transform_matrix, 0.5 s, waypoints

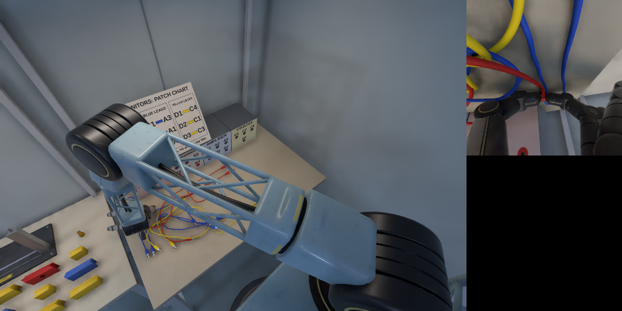R 801 269 9, 64 -4 -77, 24 96 15, 6, tips 0 -18 157, 30 125 156, 0 12 161, -30 115 165. Camera 142 217 952, 51 -42 -75, -64 -77 0
matrix: -0.733 0.236 0.638 0.801 0.277 0.960 -0.036 0.269 -0.621 0.150 -0.769 0.009; gripper: 0.006; thumb: 0.000 -0.018 0.157; index: 0.030 0.125 0.156; middle: 0.000 0.012 0.161; ring: -0.030 0.115 0.165

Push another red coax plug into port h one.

matrix: -0.656 0.309 0.688 0.781 0.314 0.941 -0.124 0.266 -0.686 0.135 -0.715 0.118; gripper: 0.000; thumb: 0.000 -0.002 0.148; index: 0.030 0.125 0.157; middle: 0.000 -0.014 0.143; ring: -0.030 0.116 0.165
